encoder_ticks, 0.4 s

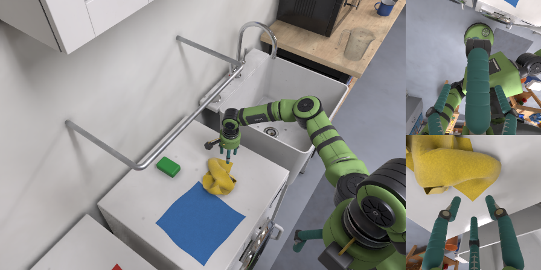R joints 79 94 -109 73 -80 62 -69, 291 -640 925, 0 0 -100, 71 -71 0, 51. L joints 162 2 -106 59 -20 116 -116, 286 -15 1492, 0 0 -100, 0 -100 0, 102. Torso joints 832. Camera 521 117 2033, -10 -62 -78, -99 16 0
2949,3118,811,2882,1141,2754,1268,51,3886,2071,846,2723,1816,3366,732,102,832

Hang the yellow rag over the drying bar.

2904,3072,762,2835,1202,2675,1242,51,3902,2064,811,2720,1840,3360,711,102,832
